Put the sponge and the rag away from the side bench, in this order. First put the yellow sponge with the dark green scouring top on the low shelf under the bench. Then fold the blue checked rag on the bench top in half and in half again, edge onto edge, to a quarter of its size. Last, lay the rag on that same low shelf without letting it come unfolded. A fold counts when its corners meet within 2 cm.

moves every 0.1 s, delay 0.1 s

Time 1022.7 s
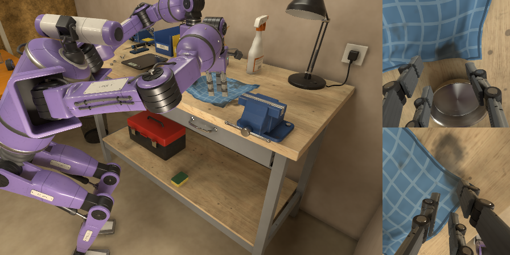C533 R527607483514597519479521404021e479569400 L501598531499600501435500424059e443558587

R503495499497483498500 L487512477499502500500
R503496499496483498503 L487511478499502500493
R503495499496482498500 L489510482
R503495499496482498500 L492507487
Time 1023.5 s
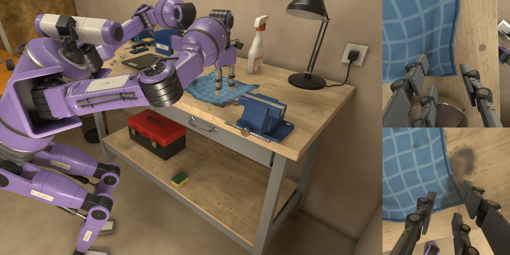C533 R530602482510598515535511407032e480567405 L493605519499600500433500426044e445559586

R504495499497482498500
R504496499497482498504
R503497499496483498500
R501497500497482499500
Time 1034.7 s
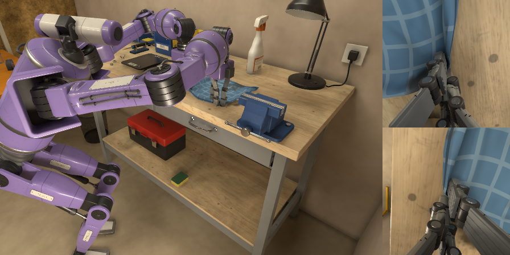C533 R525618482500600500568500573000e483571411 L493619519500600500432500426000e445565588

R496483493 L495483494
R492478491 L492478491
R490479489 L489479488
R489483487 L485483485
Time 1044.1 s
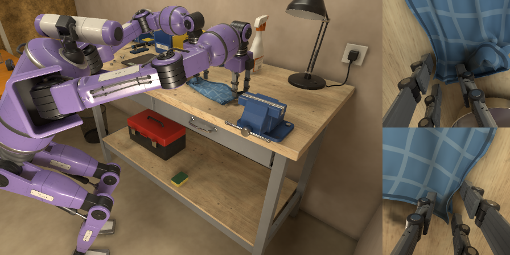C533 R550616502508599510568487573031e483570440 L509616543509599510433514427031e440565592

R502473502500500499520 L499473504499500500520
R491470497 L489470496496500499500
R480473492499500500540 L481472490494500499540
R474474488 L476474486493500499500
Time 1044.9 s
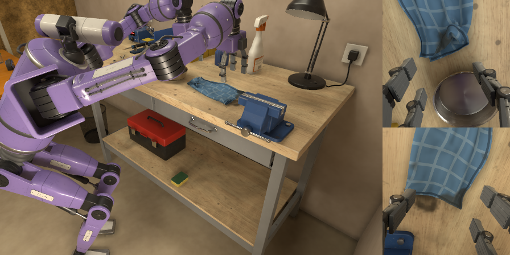C533 R538594497510599510567486573091e481559429 L496594538512599496433505426090e431560596

R482486493 L484486491495500501500
R490493496 L492492494
L498498498499500500500
hold
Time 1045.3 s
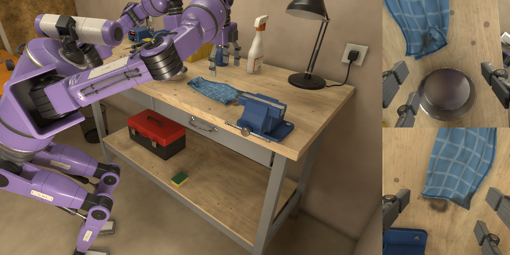C533 R530588494510599510567486573102e480556422 L489588534513599489433500426102e428559598

hold
R502504501499500501490 L502500499499496501497
R504508502499500501471 L503500498498491502492e501496498
R506512503499500501500 L504501498497487502500
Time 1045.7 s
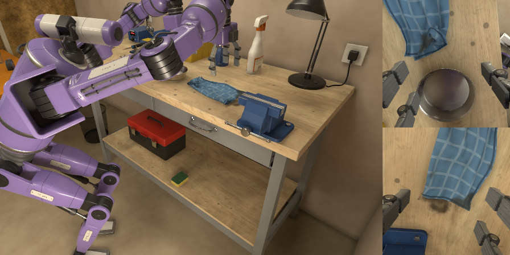C533 R530588494509599510567487573102e480556423 L489588534513598488435499424102e428559598

R506514504498500502460 L505500498497484502486
R506516505498500502460 L505500497497482502500
R507516505498500501460 L506500497496482502494
R508515505498500501463 L505500497496482501500
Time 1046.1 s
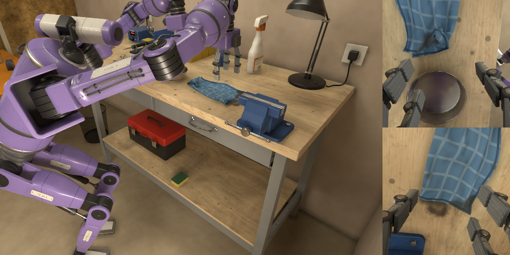C533 R533594496506600507567490573072e481559427 L491588533512598487455494411088e429558597

R507514505499500501464 L505500497497482501493
R506515505499500501500 L505500498497483502500
R507516504498500501477 L505500497496483502494
R506516504498500502500 L505500497496482502500
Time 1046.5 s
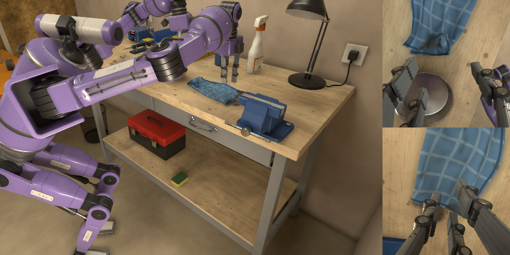C533 R536601498504600505567493574017e482562432 L494588532514598485481488403076e430558596

R505515503 L505500498496482502494
R504515502499500500500 L506500497496483502500
R502514501499500500500 L505500497496483502494e499496499
R501514501499500501500 L505500498497482502500
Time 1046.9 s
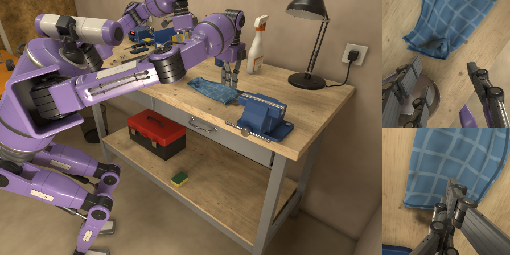C533 R538608499502600503567497574000e482565437 L496588530515597483508482402065e431558596

R500514500 L505499498497482502494
R500515500 L505500497496483502500
R501514500 L505501497496483501493
R500512500 L505500497497482501500
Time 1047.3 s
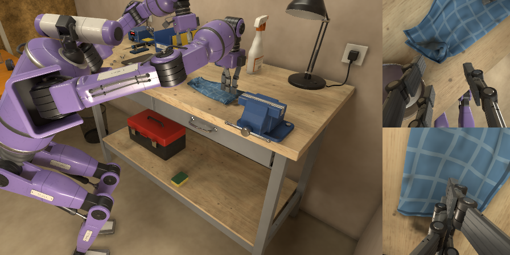C533 R539614500501600502567498574000e483569437 L498588529516597482535477409053e431557595

R499508500499500500500 L505500497497482502494
R500504500 L506500497496483502500
L505500498496483502496
L504500499497486502500
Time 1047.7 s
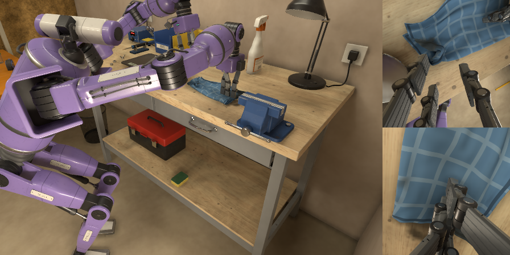C533 R539618500501600501567499574000e483570436 L501588528519597482559474424041e432557594

L503499498498490501500
L502500499499494500500
hold
hold
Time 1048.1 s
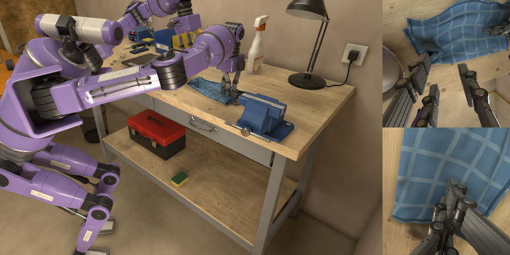C533 R539618500501600501567499574000e483570436 L502588527520596482571473435038e433557594

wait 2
R500501500
R500502500
R500503500
R501503499
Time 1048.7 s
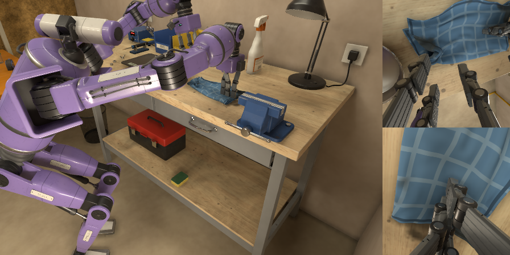C533 R539618500501600501567499574000e483571436 L502588527520596482571473436038e433557594

R503503497
R505503494
R508503491
R509504489
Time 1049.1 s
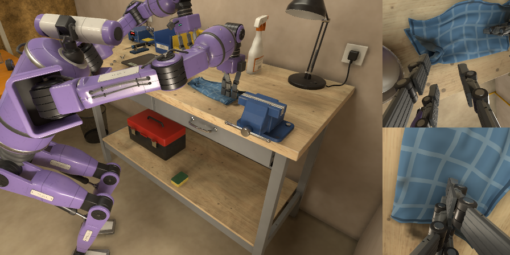C533 R540619499501600501567498574000e483571436 L502588527520596482571473436038e433557594

R509504489
R509503489
R510503489500500501500
R509504490
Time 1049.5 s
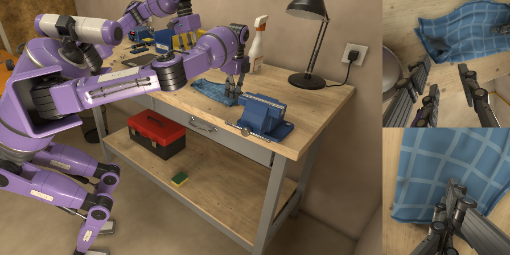C533 R543619494501600501567498574000e484571435 L502588527520596482571473436038e433557594

R507504493
R505504494
hold
hold
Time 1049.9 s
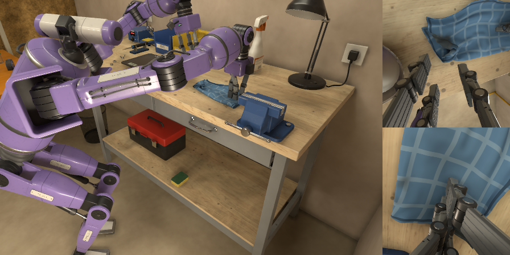C533 R546619492501600501567499574000e484571435 L502588527520596482571473436038e433557594

hold
L506505496499500500491
L512510491498500499475
R501503499 L517515487498500498500e507499495
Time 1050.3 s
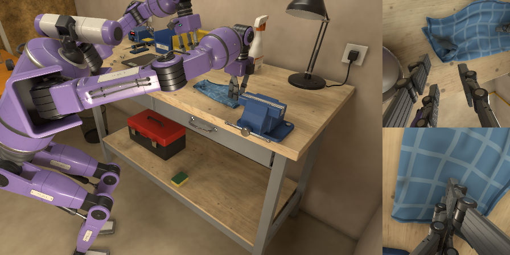C533 R546619491501600501567498574000e484571435 L503589527520596481571472436038e433557594

L520518485498500497462e509502495
L520519485498500497500e512505494
L520520485498500498500
L518519486498500498500
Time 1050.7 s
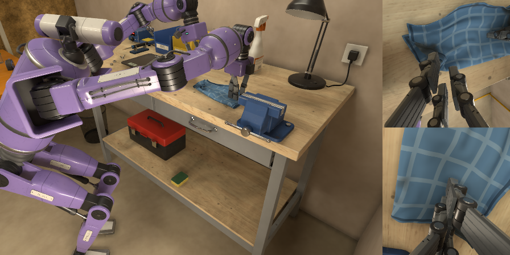C533 R546619491501600501567499574000e484571435 L511596521524595478570468437000e438558591

L516518487
L514518489499500498500
L512519491
L507519496
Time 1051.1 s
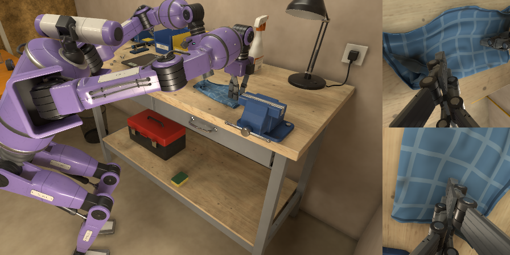C533 R546619491501600501567499574000e484571435 L518604515526594476570465437000e444561588

L503518498
L500518500
L499517500
L498514503501500502500e499500501
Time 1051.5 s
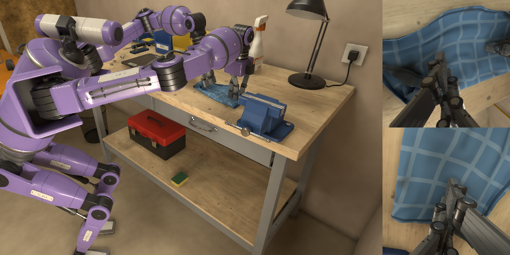C533 R546619491501600501567499574000e484571435 L520612513526594476569465437000e445564588

L495510505503500503500
L492506507504500505500
R501504499 L491503508505500506500
R501504499 L491501509506500506500
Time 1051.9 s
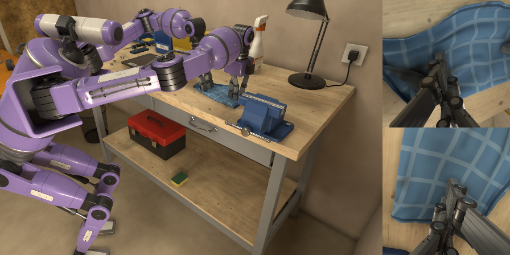C533 R546619491501600501567499574000e484571435 L517617516522595480571470436000e445564588

L490500509506500506500
L490500510505500506500
L490501510504500505500
L490501509503500503500
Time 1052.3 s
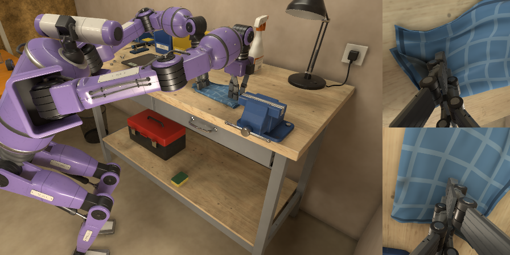C533 R546619491501600501567499574000e484571435 L513617520513598488573482434000e446563587

L490501509502500502500
L491501509502500503500
L491501509502500503500
L491501509502500502500
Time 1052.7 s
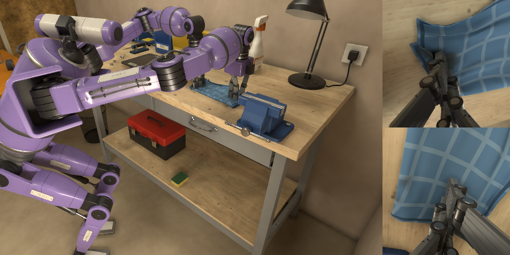C533 R546619491501600501567499574000e484571435 L508617524509599491574487433000e444563589

L490501509502500502500
R501503499 L490501509502500503500
L491500509502500503500
R501504499 L492496509502500502500
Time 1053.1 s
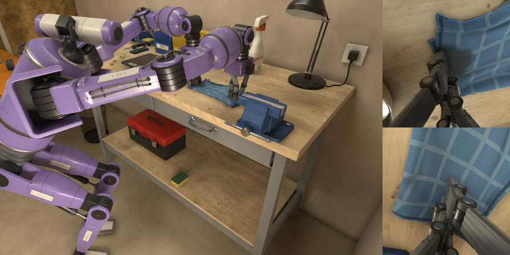C533 R546619491501600501567499574000e484571435 L504618528506600494574492433000e441563591

L492491507
L495483505500500499500
R501503499 L498477502498500498518
L501476498497500498500e494490500
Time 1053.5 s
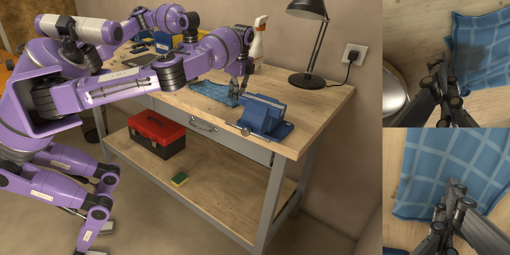C533 R546619491501600501567499574000e484571435 L501613531505600495574493433000e438562593

R500504499 L504478495498500498538e498491498
L506478493498500497500
R501503499 L507479492497500497540
L507480492497500497540
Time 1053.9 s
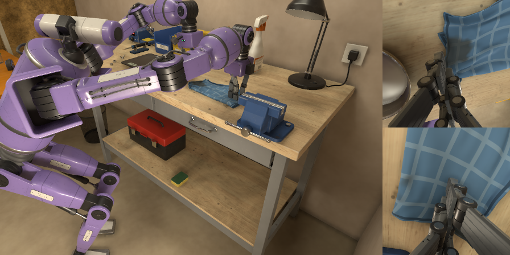C533 R546619491501600501567498574000e484571435 L502603529509599492574487434000e437558592

R501504499 L507480492497500497540
L507479491497500496540
L507480492497500496537
L506483493497500497500
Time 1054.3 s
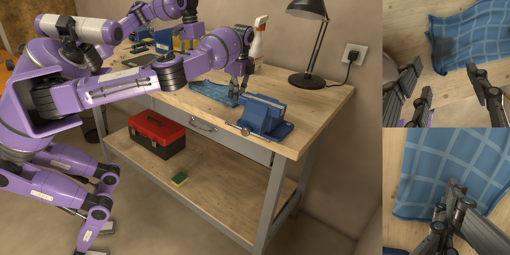C533 R546619491501600501567499574000e484571435 L505593526515598487573480434072e438556590

L505488495
L503494498499500499500
hold
hold
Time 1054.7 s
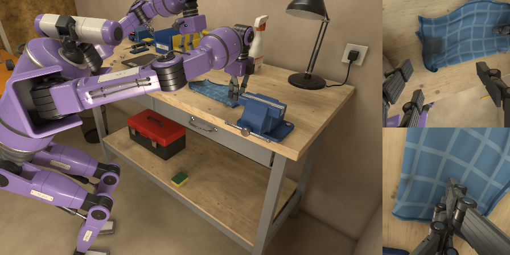C533 R546619491501600501567499574000e484571435 L506588523517597484572476435090e439555589

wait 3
L501501500
hold
L502501500
hold
hold
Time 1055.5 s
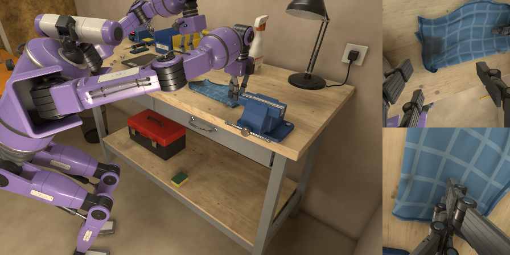C533 R546619491501600501567499574000e484571435 L507588523518597484572476435090e439555589

hold
R501498499 L495499507500503498500
R500491499 L489496516500505496505
R499482501500502500500 L482494525499507494500
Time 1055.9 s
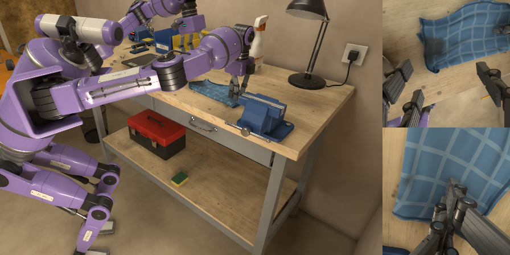C533 R546618491501600501567499574000e484571436 L505588525519597483570475433090e437556590

R498476502500504500500 L478493529498510493508
R497479503501510500500 L477492531498511493500
R496485504501515500500 L477492532499510493511
R496490504501518500500 L477492531499510493500
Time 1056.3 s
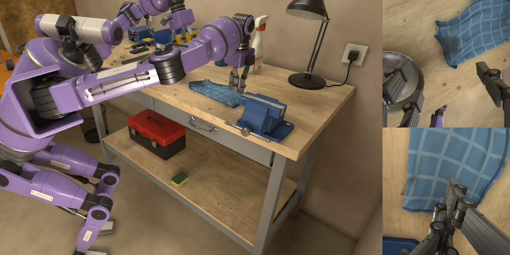C533 R545609492501600502575498566000e482567437 L496584538527594478556466424090e422559600

R494493506501518500510 L477492531499510493514
R494495506501518500507 L478492532499510493500
R495496505502518501500 L478492532499510493503
R496496505502517501500 L477492531499510493500e460512507
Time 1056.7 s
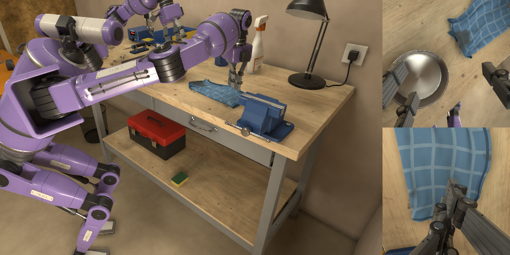C533 R543606495502600503591497542000e482565437 L486581553534590471539459418106e402564607

R495496505501517500508 L478493530499510493500e465514505
R494496506501518500500 L482494526499508494500e473513503
R495496505501518500500 L486496519500506496500
R496496504502517501500 L493498509
